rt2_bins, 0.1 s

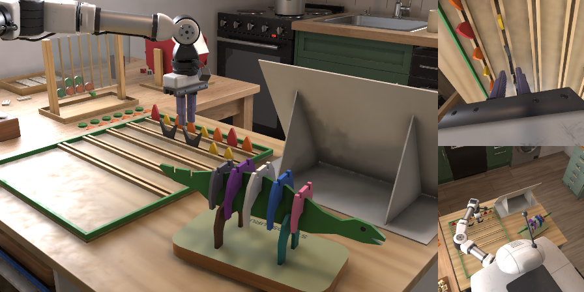R 849 -51 84, 0 0 -100, -100 9 0, 21. Base. Camera -56 -838 487, 74 56 -37, 60 -80 0

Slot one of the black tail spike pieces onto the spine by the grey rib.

0 127 128 122 128 128 128 206 128 128 128
